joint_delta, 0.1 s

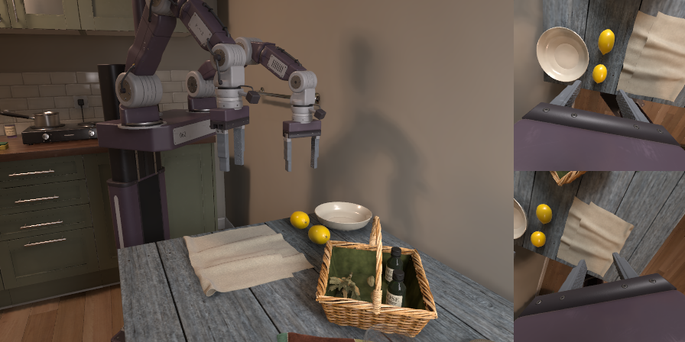R joints 14 27 108 0 44 -8, 412 -277 1062, 0 0 -100, -11 -99 0, 59. L joints -23 60 60 0 60 -24, 523 -6 996, 0 0 -100, -73 -69 0, 80. Torso joints 774. Camera 819 -1084 1297, -37 89 -27, 92 38 -1

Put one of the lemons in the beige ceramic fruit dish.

R501494496500510499500 L499494499500506501500 T475
